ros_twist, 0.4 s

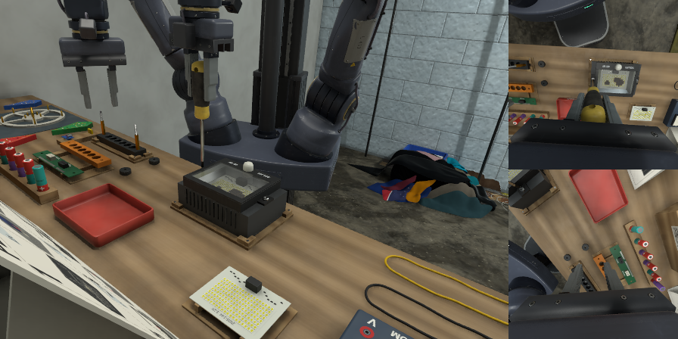R 424 -229 973, 0 0 -100, 72 -70 -1, 39. L 431 5 1021, -1 0 -100, 36 93 0, 33. Base. Camera 978 285 1163, -86 -27 -43, -32 94 5

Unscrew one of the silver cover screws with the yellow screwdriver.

right_twist: {linear: {x: -0.001, y: 0.000, z: 0.001}, angular: {x: 0.00, y: 0.00, z: 0.00}}
right_gripper: {position: 0.039}
left_twist: {linear: {x: -0.003, y: -0.002, z: -0.025}, angular: {x: 0.01, y: 0.00, z: 0.50}}
left_gripper: {position: 0.000}
cmd_vel: {linear: {x: 0.000, y: 0.000}, angular: {z: 0.000}}
